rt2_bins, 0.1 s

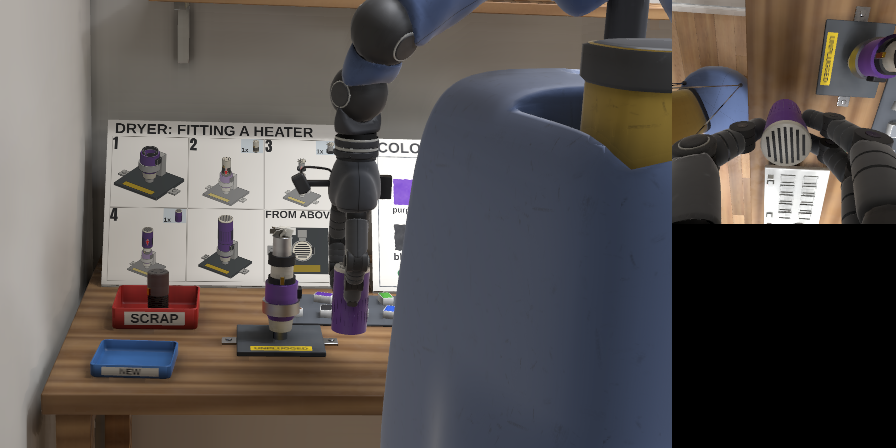R 528 75 132, 0 0 -100, 97 -26 0, 38, tips 0 -31 176, 15 30 177, -15 31 177. Camera -844 617 584, 91 -34 -24, -34 -94 4

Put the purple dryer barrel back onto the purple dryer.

0 136 131 140 127 127 127 215 128 128 128 128 128 128 128 128 128
